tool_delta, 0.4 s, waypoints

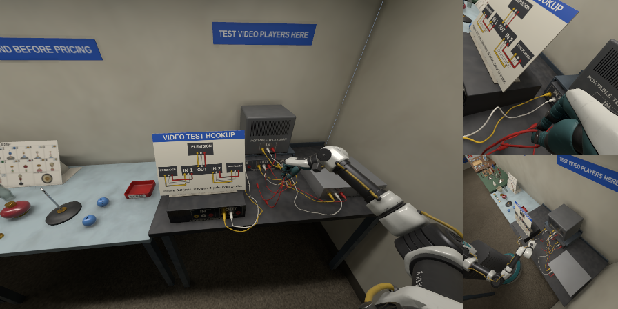R 245 484 529, -26 97 2, -68 -19 71, 0, tips 15 44 125, 17 50 125, 7 45 63, -10 43 56, -22 42 51. Base. Head -21 32. Camera 688, 0 56 83, 100 -1 0

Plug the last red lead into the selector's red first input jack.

R500362546550519511500t503520492i504482492m500500500r500500500l500500500
